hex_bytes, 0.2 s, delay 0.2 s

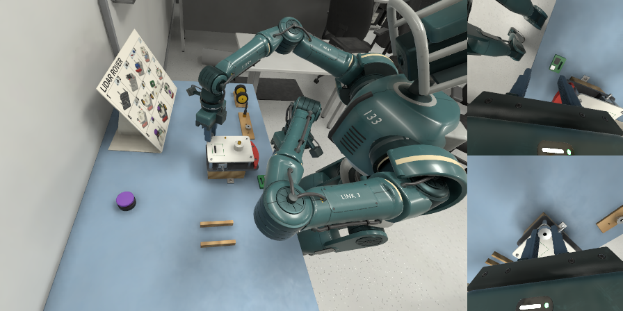R -13 551 558, 1 100 0, 43 0 90, 25. L 229 555 471, 0 100 0, -96 0 -29, 54. Base. Camera 675, 9 75 65, 99 -12 0

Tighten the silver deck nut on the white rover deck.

7FA807801806807D51FFF80080080080080080082B800800800
